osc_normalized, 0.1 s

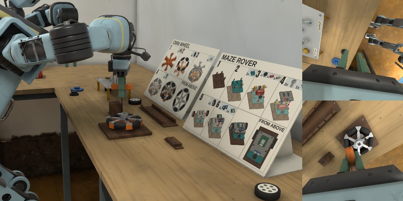R 399 -375 126, 0 0 -100, -54 -84 0, 15. L 374 79 163, 0 0 -100, -100 3 0, 26. Base. Camera -154 -1483 430, 50 83 -26, 86 -51 2

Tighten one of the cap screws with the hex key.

[0.000, 0.000, 0.000, -0.010, 0.005, -0.332, 1.00, 0.000, 0.000, 0.000, 0.000, 0.000, 0.000, 0.52, 0.000, 0.000, 0.000]
